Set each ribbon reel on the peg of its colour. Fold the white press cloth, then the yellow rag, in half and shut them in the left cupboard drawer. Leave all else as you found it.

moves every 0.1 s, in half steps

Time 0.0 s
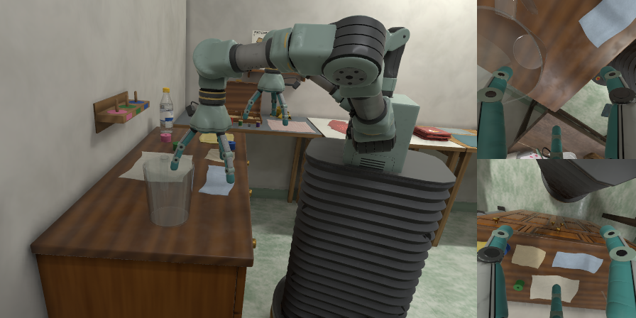C521 R531559508500600500466500406142t500418647i571541647m429541647e558509572 L489572415500600500534500594142t500582647i571459647m429459647e552502383

R504498501 L504496501
R504494501 L503492500
R503484500e497488497 L503484500e494488503
R501468501e497472497 L503468500e494472503
R501452501e497456497 L503450503e494454503
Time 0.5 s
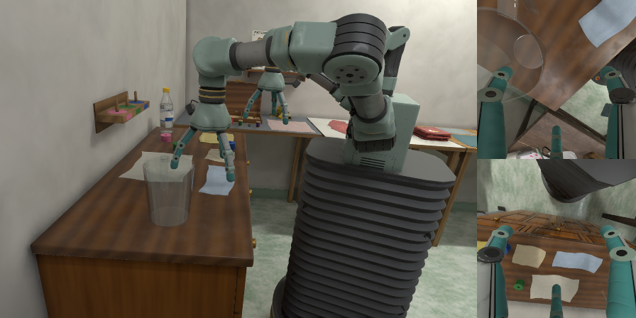C521 R531557508500600500466500406142t500418647i571541647m429541647e558508572 L489570415500600500534500594142t500582647i571459647m429459647e552501383

R503438503e500444497 L503436503e496444504
R504432501e501438496 L503430503e497440506
R504434501e501440496 L504434501e497442506
R503438500e500444497 L503438500e496444504
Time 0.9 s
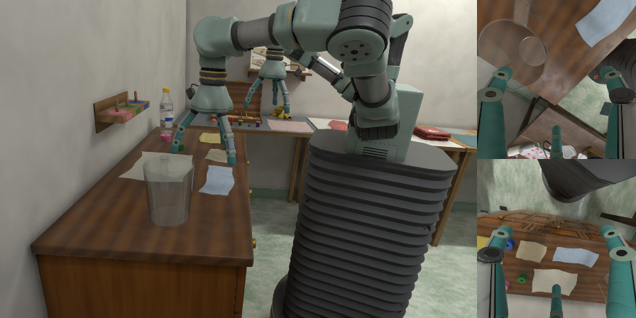C521 R531547508500600500466500406142t500418647i571541647m429541647e558498572 L489560415500600500534500594142t500582647i571459647m429459647e552491383

R503442500e497446497 L503442500e494446503
R503440500e497444497 L503440500e494444503
R504442501e499444499 L504440501e494444503
R504442501e499444499 L504440501e494444503
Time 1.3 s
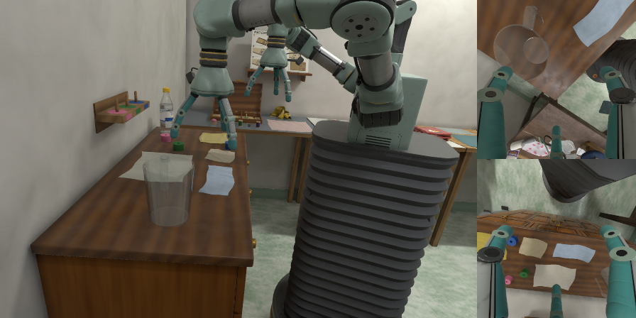C521 R531538508500600500466500406142t500418647i571541647m429541647e558489572 L489551415500600500534500594142t500582647i571459647m429459647e552482383

R503442503e499446499 L504440501e494444503
R503442503e499446499 L504440501e494444503
R503442503e497446497 L501442501e494444503
R504448501e496450499 L501448501e493448501
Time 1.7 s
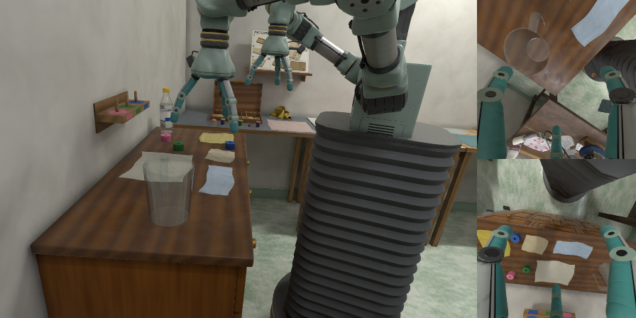C521 R531529508500600500466500406142t500418647i571541647m429541647e558480572 L489541415500600500534500594142t500582647i571459647m429459647e552473383

R504460501e494458500 L501460501e492456500
R503476500e494476500 L504474501
L504488501
hold
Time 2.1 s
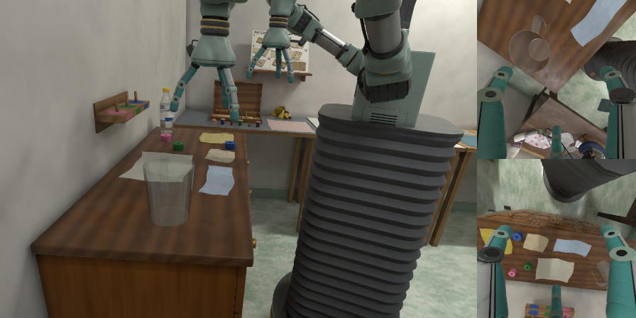C521 R531524508500600500466500406142t500418647i571541647m429541647e558474572 L489537415500600500534500594142t500582647i571459647m429459647e552467383

hold
hold
hold
hold
L506496500
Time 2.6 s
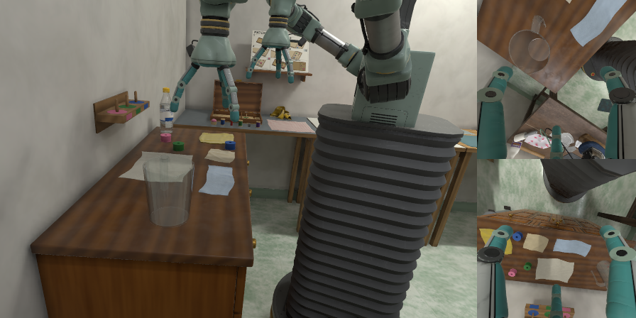C521 R531524508500600500466500406142t500418647i571541647m429541647e558474572 L489537415500600500534500594142t500582647i571459647m429459647e552467383

L507496496500496500500
L511498489500492500500
L514498480500486500500
L521500473503480500500
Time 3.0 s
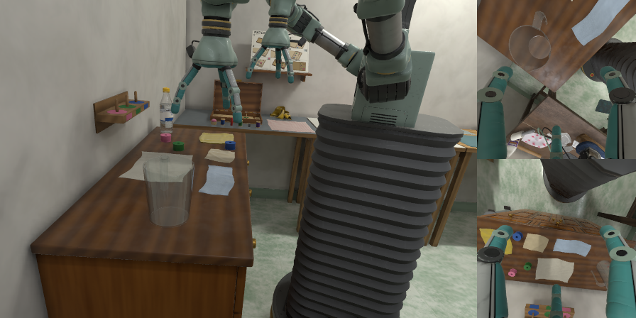C521 R531524508500600500466500406142t500418647i571541647m429541647e558474572 L490537413500600500530500595142t500582647i571459647m429459647e553468382

L526500466503476500500
L533506462504470499500
L535508459503466497500
L541516459504462496500e528536460
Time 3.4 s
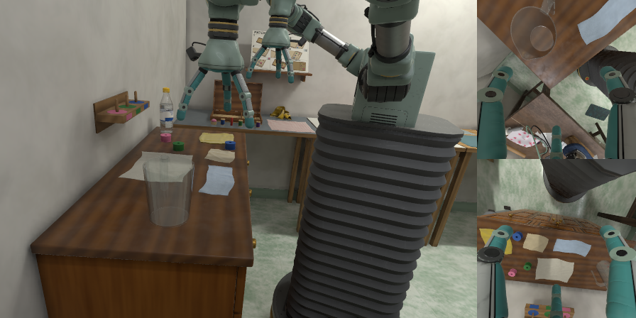C521 R531524507500600500466500406142t500418647i571541647m429541647e558474572 L495538406501600503514497599142t500582647i571459647m429459647e558470376

L544520459506460494500e533542456
L547528462508458494500e534554452
L548532466508456492500e534556455
L548538475508454492500e531560458
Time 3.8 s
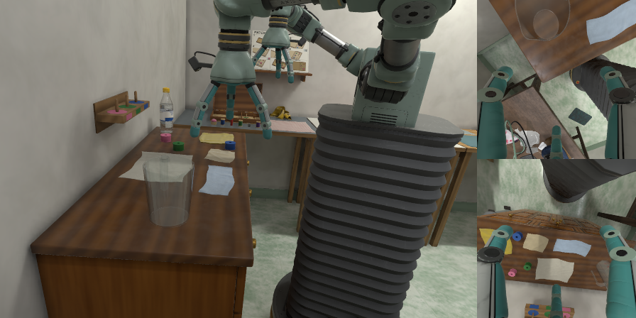C521 R531524508500600500466500406142t500418647i571541647m429541647e558474572 L502543400503600508490493599142t500582647i571459647m429459647e564478369

L548544486509454489500e524570459
L547550499510454487500e517576463
L542554511510456487500e510584467
L540556523510458484500e501588473
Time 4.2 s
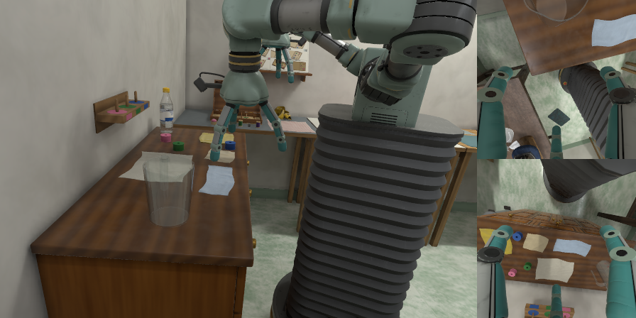C521 R531524508500600500466500406142t500418647i571541647m429541647e558474572 L508550399506599514467489594142t500582647i571459647m429459647e569490362

L534554534509462486500e492590480
L530552547507464484500e483592486
L524548558507468484500e472590494
L518542569504470484500e462586501
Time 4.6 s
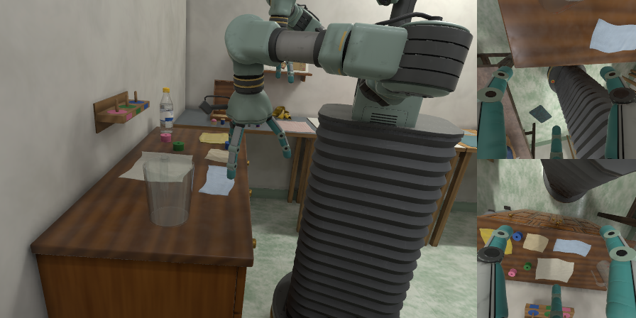C521 R531524508500600500466500406142t500418647i571541647m429541647e558474572 L513560407511597521446488583142t500582647i571459647m429459647e568503359

L514536576503472486500e450580510
L510528581499476487500e445576518
Re500500497 L507520583496478490500e439566524
L506510585493482493500e433556530
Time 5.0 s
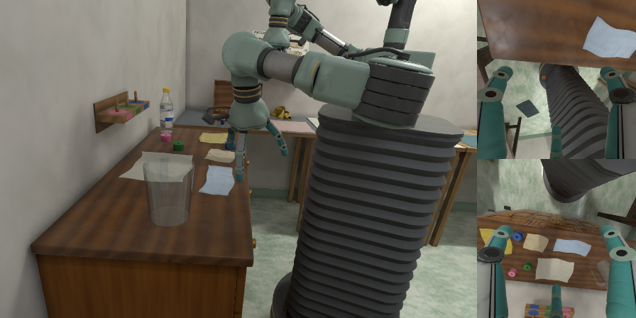C521 R531524508500600500466500406142t500418647i571541647m429541647e558474572 L514565419515596522434493575142t500582647i571459647m429459647e560515361

L503502585490482496500e428542535
L501496586489484497500e424532542
L500490579487486501500e426520545
L501486572486488503500e433508541
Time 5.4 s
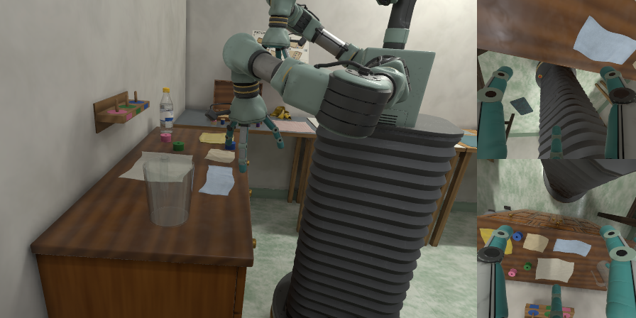C521 R531524508500600500466500406142t500418647i571541647m429541647e558474572 L514565432515597517428498569142t500582647i571459647m429459647e549521367

L500482565486488506500e436498544
L501480558484488507500e441486542
R504496501 L500476551484488510500e445486544
L500476545486488511500e450480541
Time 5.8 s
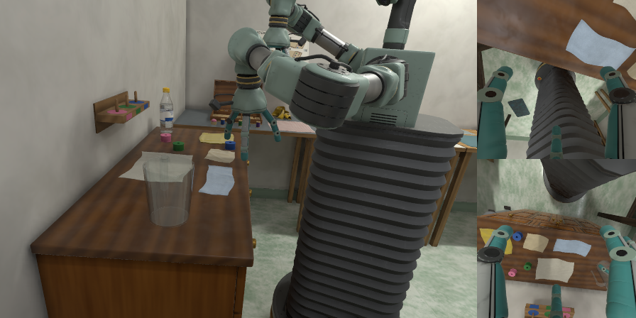C521 R531524508500600500466500406142t500418647i571541647m429541647e558474572 L513562441510599510423501564142t500582647i571459647m429459647e540520374

Re499502499 L500476540486488511500e458478537
L500478534487490510500e463478534
L501478527489492508500e469476531
L501480521492494508500e475478528
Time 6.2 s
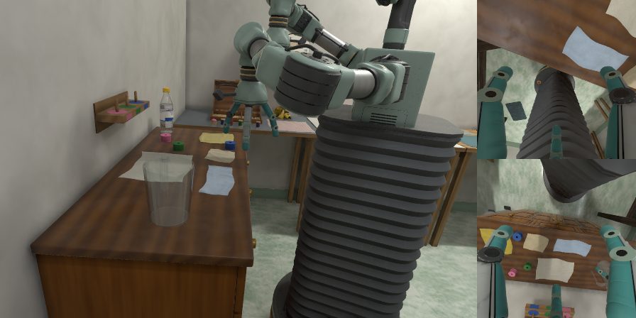C521 R531524508500600500466500406142t500418647i571541647m429541647e558474572 L513559446504600503420501560142t500582647i571459647m429459647e533516379

L503482517493494507500e482482518
L501486513493494507500e484486516
hold
hold
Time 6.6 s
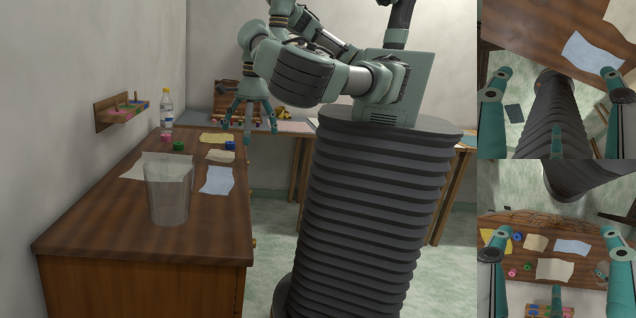C521 R531524508500600500466500406142t500418647i571541647m429541647e558474572 L512558448500600500418500557142t500582647i571459647m429459647e531513382

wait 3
R504498501
L506494503
hold
hold
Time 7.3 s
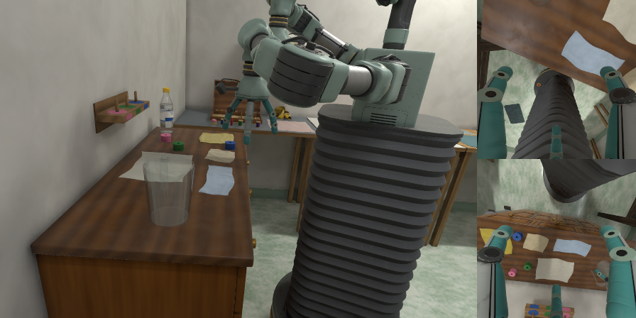C521 R531524508500600500466500406142t500418647i571541647m429541647e558474572 L513557448500600500418500557142t500582647i571459647m429459647e530513382

hold
R497514514500494503500t500502500i499499500m501499500
R487534530500488503500t500510500i492495500m508495500
R473564552500478506500t500512500i490494500m510494500
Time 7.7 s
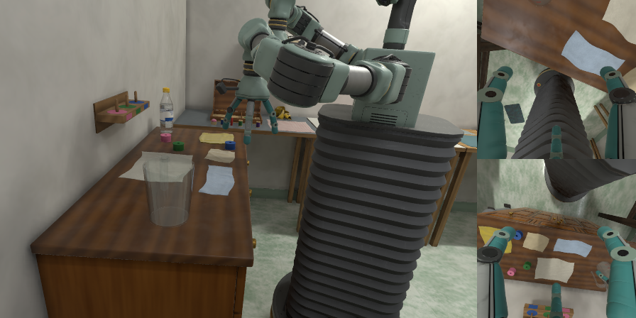C521 R530527510499600500470500405134t500425647i565537647m435537647e558475574 L513557448500600500418500557142t500582647i571459647m429459647e530513382

R463586571500470508500t500510500i491495500m509495500 L503496503
R456604583501462510500t500507499i491495499m509495499
R453612592503458511500t500506500i491495500m509495500
R452616593504458513500t500505500i490495500m510495500
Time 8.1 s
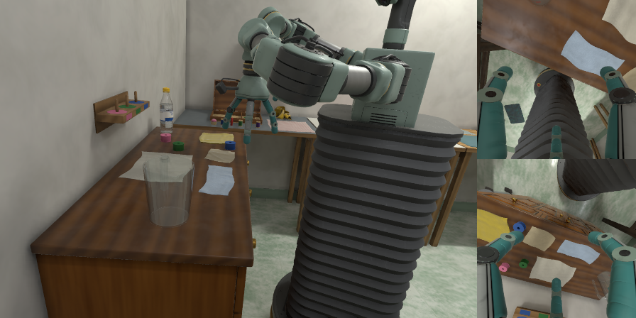C521 R522543523494600500489500401109t500435647i554531647m446531647e557485584 L513557448500600500418501557142t500582647i571459647m429459647e530513383

R450618595504458513500t500506500i490494500m510494500
R450620595506458511500t500507500i490494500m510494500
R449620596506458511500t500508500i490494500m510494500
R449620596507458513500t500508500i496498500m504498500
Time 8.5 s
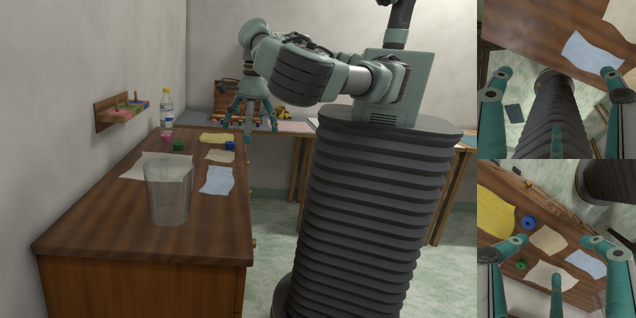C521 R513563538488599501513502401085t500444647i542524647m458524647e559497595 L513557448500600500418500557142t500582647i571459647m429459647e531513382

R450618595507458513500t500508500i496498500m504498500
R453614592508458511500t500508500i497498500m503498500
R456606586508462511500t500504500i499499500m501499500
R465588572507468510500t500505499i489494498m511494498
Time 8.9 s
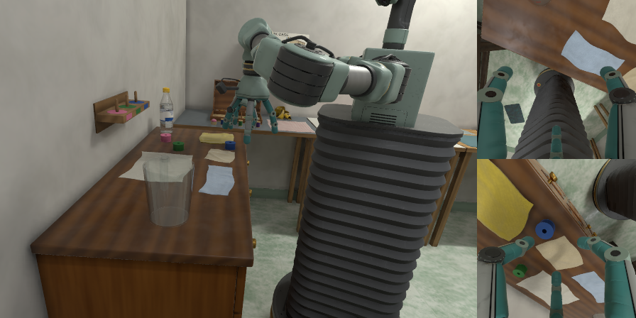C521 R505581552482598501535508407076t500452647i539522647m461522647e562508602 L513557448500600500418500557142t500582647i571459647m429459647e531513382

R473566552506476508500t500503500i499499500m501499500
R484538533t500508499i492496498m508496498
R493516516t500501500i504502500m496502500
R500504506
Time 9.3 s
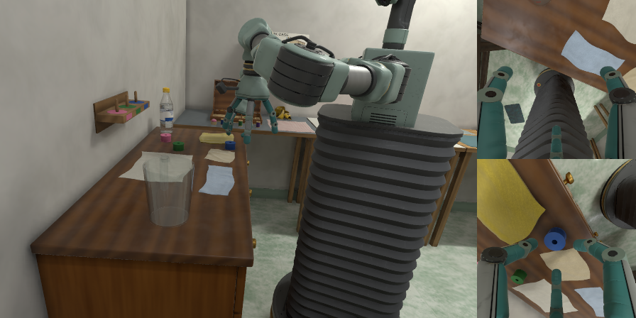C521 R502588557479598501542510410066t500457646i535520646m465520646e564514604 L513557448500600500418500557142t500582647i571459647m429459647e531513382

Ri505503501m495503501
R504498501500500500500
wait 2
R494512503
R487530504500498500500
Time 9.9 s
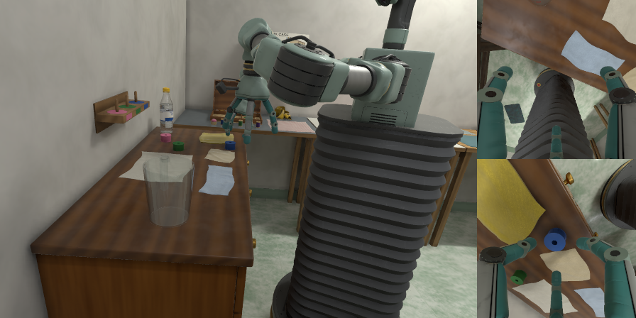C521 R501589558479598501542510410072t500456646i538522646m462522646e564514604 L513557448500600500418500557142t500582647i571459647m429459647e531513382

R483550506
R486560506
R493560504500498500500
R500552503
